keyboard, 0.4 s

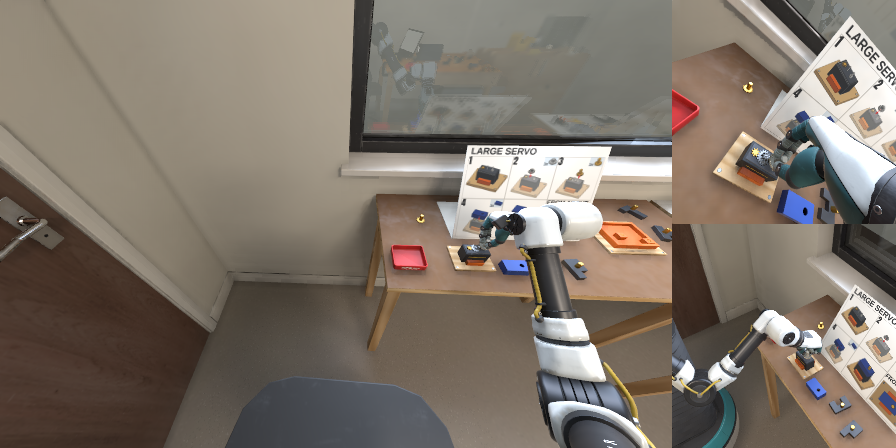R 432 510 405, 0 100 0, 5 0 100, 4, tips 15 37 124, 24 54 125, 7 57 125, -10 40 64, -21 39 58. Base. Camera 600, -1 73 69, 100 1 0

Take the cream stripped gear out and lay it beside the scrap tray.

> d1 r26 s2 x4 ring 0 0 -3 little 0 1 -2
